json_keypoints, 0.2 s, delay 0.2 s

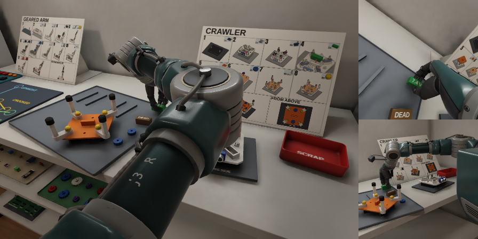R 590 263 39, 1 0 -100, 98 18 1, 15, tips 15 32 124, 24 62 126, 6 62 125, -9 36 61, -21 39 54. Camera 171 -230 377, 62 59 -53, 68 -73 -1
{"arm": {"points": [588.6, 262.9, 158.6, 572.2, 259.9, 38.5, 606.8, 266.4, 38.8], "thumb": [14.8, 31.6, 124.1], "index": [23.5, 61.5, 125.5], "middle": [6.5, 62.2, 125.1], "ring": [-9.4, 36.4, 61.0], "little": [-20.9, 39.5, 53.9]}}

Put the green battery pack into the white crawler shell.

{"arm": {"points": [581.1, 188.0, 201.3, 571.3, 185.3, 81.3, 590.9, 190.4, 81.3], "thumb": [16.0, 46.1, 119.7], "index": [23.0, 53.6, 122.6], "middle": [6.1, 55.3, 122.3], "ring": [-9.5, 36.4, 61.1], "little": [-20.6, 39.5, 53.8]}}
